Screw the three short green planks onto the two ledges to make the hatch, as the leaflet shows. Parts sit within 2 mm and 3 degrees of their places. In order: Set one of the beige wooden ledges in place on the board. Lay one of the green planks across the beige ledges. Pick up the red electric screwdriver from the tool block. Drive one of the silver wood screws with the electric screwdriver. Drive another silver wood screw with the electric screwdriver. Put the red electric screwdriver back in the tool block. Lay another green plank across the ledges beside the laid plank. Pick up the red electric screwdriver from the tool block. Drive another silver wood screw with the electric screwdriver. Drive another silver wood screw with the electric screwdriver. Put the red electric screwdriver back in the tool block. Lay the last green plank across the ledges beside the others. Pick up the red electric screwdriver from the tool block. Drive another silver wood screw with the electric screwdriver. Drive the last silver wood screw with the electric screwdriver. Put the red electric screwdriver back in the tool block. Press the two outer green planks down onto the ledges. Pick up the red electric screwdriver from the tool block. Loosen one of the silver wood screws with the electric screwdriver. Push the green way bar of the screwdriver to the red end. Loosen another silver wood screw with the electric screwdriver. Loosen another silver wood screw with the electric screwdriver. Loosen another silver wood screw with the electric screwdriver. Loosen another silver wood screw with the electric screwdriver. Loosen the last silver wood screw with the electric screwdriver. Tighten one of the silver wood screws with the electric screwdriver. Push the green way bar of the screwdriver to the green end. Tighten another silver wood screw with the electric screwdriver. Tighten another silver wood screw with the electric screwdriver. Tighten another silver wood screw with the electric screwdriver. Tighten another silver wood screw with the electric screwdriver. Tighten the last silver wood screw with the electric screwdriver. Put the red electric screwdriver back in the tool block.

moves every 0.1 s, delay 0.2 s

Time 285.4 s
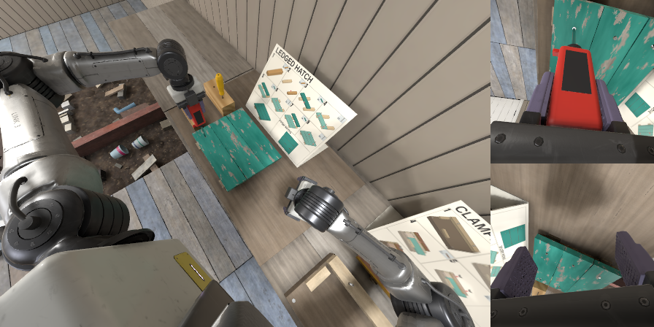C568 R541631278505594533457532416094e599610212 L454619349507599488582501557042e376567324 E541568

R501501497
R501501496
R501500495
R501500496
hold
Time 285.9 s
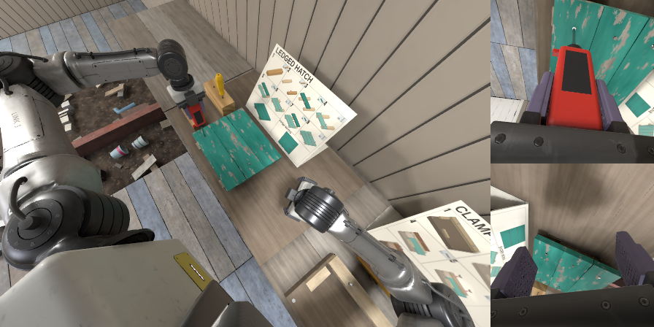C568 R541631277505594533457532416094e600610212 L454619349507599488582501557042e376567324 E541568

hold
L500501497
L501489495
L508480486501501500500
L516478476
L523487467
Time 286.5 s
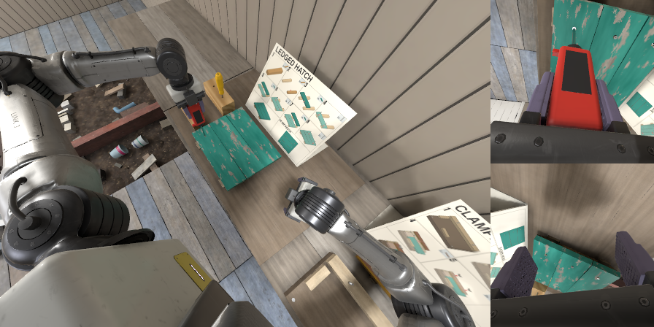C568 R541631277505594532457531416094e600610212 L455616348507599490583500555042e376566324 E541568

L527496461
Re500500500 L528500458e520496515
L528499459
L527499460
L527500459
